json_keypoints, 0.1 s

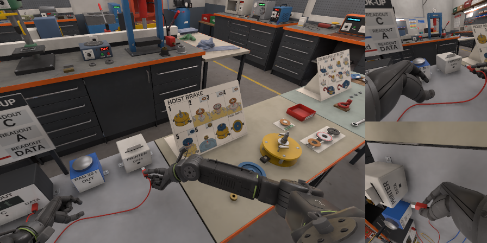R 545 -120 940, 62 79 0, 0 0 -100, 1, tips 13 30 104, 13 50 106, 6 37 56, -8 35 49, -18 34 45. L 496 101 987, 14 -61 -78, -98 0 -17, 11, tips 13 -22 104, 13 -56 105, 5 -36 63, -8 -33 56, -18 -33 50. Base. Head -29 38. Camera 128 -42 1511, 69 -38 -62, -49 -87 0
{"right": {"points": [471.0, -214.0, 940.1, 545.2, -119.8, 951.0, 545.3, -119.8, 929.6], "thumb": [12.9, 29.9, 104.2], "index": [13.4, 50.4, 105.8], "middle": [5.7, 37.4, 56.0], "ring": [-8.1, 34.7, 49.4], "little": [-17.7, 33.9, 44.9]}, "left": {"points": [479.1, 175.1, 1080.5, 480.4, 101.3, 984.6, 511.2, 101.4, 990.0], "thumb": [12.9, -22.4, 104.0], "index": [12.8, -56.3, 105.2], "middle": [5.0, -36.5, 62.7], "ring": [-8.4, -33.4, 55.6], "little": [-17.8, -32.8, 50.1]}, "base": [0.0, 0.0, 0.000], "head": [-0.509, 0.665]}

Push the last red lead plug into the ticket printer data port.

{"right": {"points": [503.1, -214.4, 909.1, 577.5, -120.3, 919.2, 577.6, -120.3, 899.2], "thumb": [13.2, 36.3, 102.3], "index": [14.4, 43.0, 103.3], "middle": [5.7, 37.3, 55.6], "ring": [-8.3, 34.7, 49.5], "little": [-17.8, 34.5, 44.6]}, "left": {"points": [479.4, 175.4, 1080.2, 480.9, 101.5, 984.4, 511.3, 101.6, 989.8], "index": [13.1, -56.2, 104.8], "middle": [5.0, -36.4, 62.7], "ring": [-8.4, -33.4, 56.1], "little": [-17.5, -32.7, 50.6]}, "base": [0.0, -0.1, 0.000]}
